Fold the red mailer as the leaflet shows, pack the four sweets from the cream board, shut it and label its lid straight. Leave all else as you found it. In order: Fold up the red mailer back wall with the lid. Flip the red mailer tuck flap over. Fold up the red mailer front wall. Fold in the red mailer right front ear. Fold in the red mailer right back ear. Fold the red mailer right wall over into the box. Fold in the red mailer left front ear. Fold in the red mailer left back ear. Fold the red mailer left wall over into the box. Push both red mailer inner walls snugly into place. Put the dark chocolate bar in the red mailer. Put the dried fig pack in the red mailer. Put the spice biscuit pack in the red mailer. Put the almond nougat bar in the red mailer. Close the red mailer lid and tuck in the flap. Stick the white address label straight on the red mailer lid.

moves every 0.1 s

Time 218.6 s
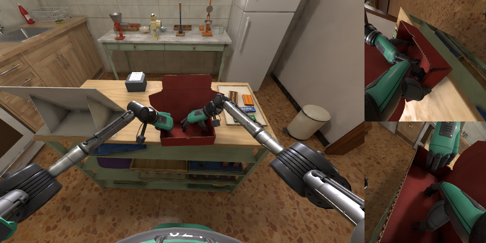C547 R515639363499600500402499519080t515499624i523595626m506593624r490541565l479539559e568578286 L477633361479587544402479495003t515464624i524446625m505446625r490460562l479460556e412584276 E502545

L495511500506501506500t506460478r500500497l500500498
L495511501505501505500
Lr500499497l500499498
hold
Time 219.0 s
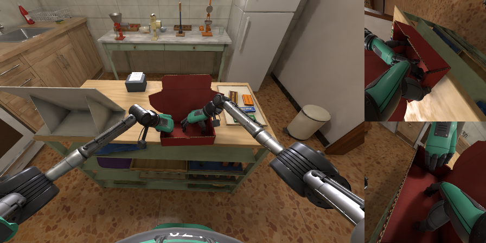C547 R514639364500600500402500519080t515500624i523596626m506594624r490541565l479539559e568578287 L477633361476583551403475495004t515464624i522445625m506446625r490460559l479460554e411585275 E502545

hold
Lr500499499l500499498
hold
hold
Lr499499499
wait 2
L494511502
L494513502
L494516502
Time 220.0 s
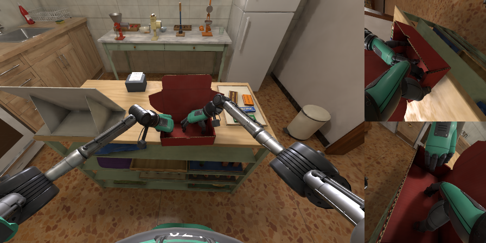C547 R514639364500600500402500519080t515500624i523596626m506594624r490541565l479539559e568578287 L477633361476583551403476495003t515464624i522445625m506446625r489458556l478458551e411585275 E502545

L494517502
L494517502
R503517498 L494518502
hold
L494519502
hold
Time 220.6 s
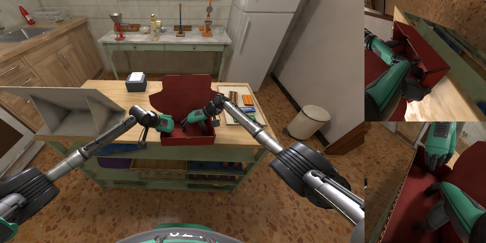C547 R514639364500600500402500519080t515500624i523596626m506594624r490541565l479539559e568578287 L477634361476582552403476494003t514465624i522446625m506447624r489458556l478458551e411585275 E502545

hold
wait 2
L499503504499500500500
hold
hold
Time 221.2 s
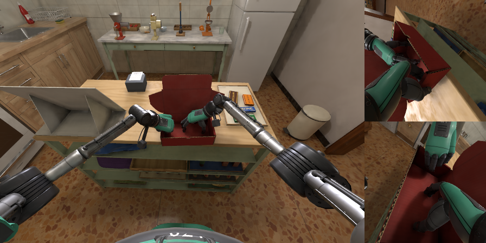C547 R515639363499600500402499519080t516499624i523595626m506593624r490541565l479539559e569578286 L477633361477583551403477495003t515465624i522446625m506447624r489458556l478458551e412585274 E502545

hold
hold
R503517497 L500501502500500500500
hold
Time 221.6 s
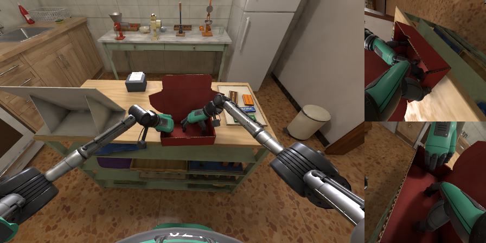C547 R515639363499600500402499519080t516499624i523595626m506593624r490541565l479539559e569578286 L477633361478583551403477495004t515465624i522446625m506447625r489458556l478458551e411585274 E502545

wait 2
L501502503t503472488i498513495m499512494r500499500
Lt500493498i500503499m500503499r500499500
Lt500501500i500499500m500499500r500501500
Lt500501500i500499500m501498500r500501500
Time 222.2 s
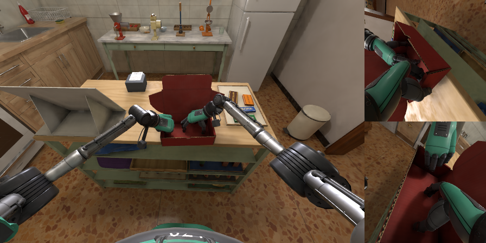C547 R515639363499600500402499519080t516499624i523595626m506593624r490541565l479539559e569578286 L477633361477583551403477495007t515468625i523445625m506446625r490458556l478458551e411585274 E502545

Lt500501500i500498500m500498500
Lt500501500i500497500m500497500
Lt500505499i500492500m500492500r500501502l500501501
Lt500508499i500489500m500489500r500502503l501503503
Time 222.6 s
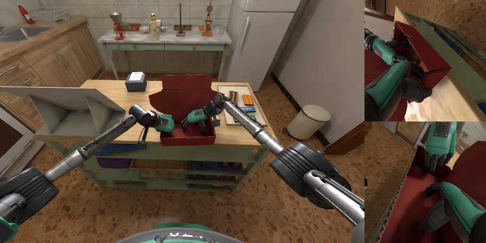C547 R515639363499600500402499519080t516499624i523595626m506593624r490541565l479539559e569578286 L477633361477583551403477495016t515471625i523439625m506440625r490459557l478459551e412585274 E502545

Lt500505499i501492500r500501506l501502505
Lt500502500m501495500l501501503
Lt500499500r500500503l500500502
Lr500500502l500499503
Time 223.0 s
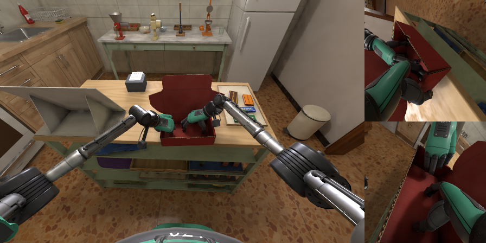C547 R515639363499600500402499519080t516499624i523595626m506593624r490541565l479539559e569578286 L477633361477583551403477495026t515474624i524433625m507433625r490460562l478461556e412585274 E502545

R504516497 L499502502498500500500r500500502
L496503501496499501500r500500502l500500503
L493502501492498498500r500500502
L494498501486498492500r500500502
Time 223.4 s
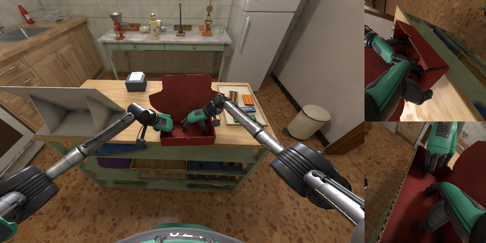C547 R515639363499600500402499519080t516499624i523595626m506593624r490541565l479539559e569578286 L476634360478587544402478495026t515474624i524433625m507433625r490460565l478461559e412584275 E502545

L494495501480498487500l501500501
R503516497 L495494501477498484500
L496493502477497483500
L496494502477497483500
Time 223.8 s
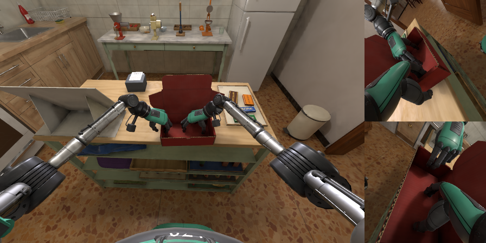C547 R515639363499600500402499519080t516499624i523595626m506593624r490541565l479539559e569578286 L474632359496598517400497495026t515474624i524433625m507433625r490460566l479461560e414582279 E502545

L497498501480498484500
L499505501489499485500
L501510501496500488500
L501508501499500493500
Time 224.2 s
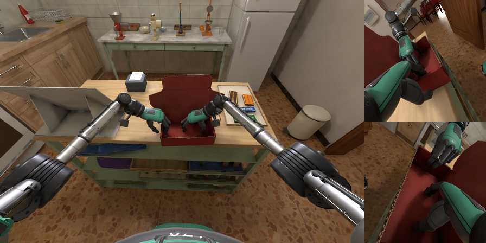C547 R515639363499600500402499519080t516499624i523595626m506593624r490541565l479539559e569578286 L475632358518598499402518493026t515474624i524433625m507433625r490460565l479461560e418582282 E502545

hold
hold
L500507501
L500510501
L500513501
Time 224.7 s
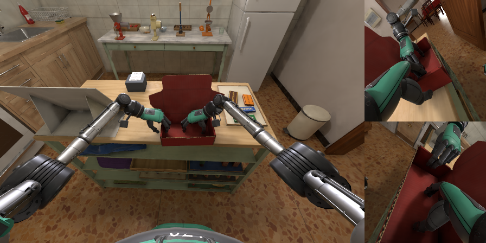C547 R515639364499600500402499519080t515499624i523595626m506593624r490541565l479539559e569578286 L475632358521598500402521493026t515474624i524433625m507433625r490460565l479461560e418583281 E502545

L499515501r500500502
L499518501r500500503
L498519500
R503517498 L498521500r500500504
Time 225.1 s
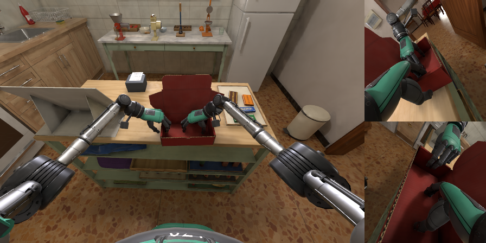C547 R515639364500600500402499519080t515499624i523595626m506593624r490541565l479539559e568578287 L475632359522598502403522494026t515474624i524433625m507433625r490460563l479461560e418583282 E502545

Lr500500505
L497522500
hold
Lr500500506
hold
R503518498
Lt500502500i500498500m500498500r501500507
hold
Lr500500507
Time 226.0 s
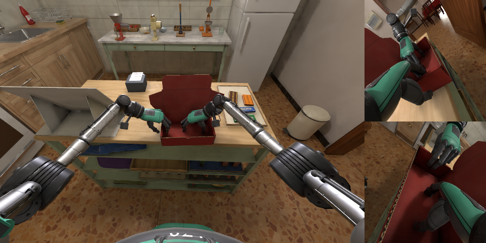C547 R515639364500600501402499519080t514499624i523595626m505593624r490541565l479539559e568578287 L475632359522598504403522494028t515475624i524432625m507432625r490459564l479461560e418583282 E502545

Lr500500507
L498520500r500501508
L498513500
L499507501
L501500501496500499500r499500506
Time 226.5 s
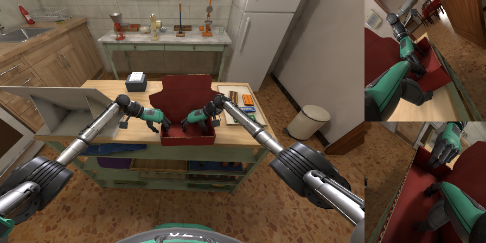C547 R515639364499600500402499519080t515499624i523595626m506593624r490541565l479539559e569578287 L475632358521598502402521494030t515476624i524431625m507431625r491461568l479461560e418583281 E502545

L502497502498500496500
R504517497 L503502502499500492500r499500504
R504516497 L503508502499500491500r500500497
Lr500499495
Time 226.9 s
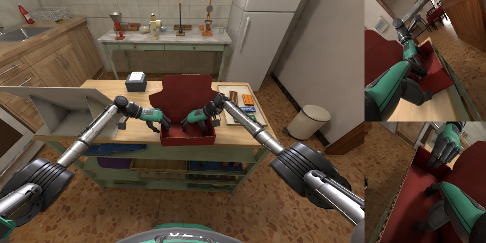C547 R515639363499600500402499519080t515499624i523595626m506593624r490541565l479539559e569578286 L476631358531595502405531493030t515476624i524431625m507431625r490461571l479461560e419584280 E502545

L500507501499500499500
Lr500500497
hold
L499506501r500500498
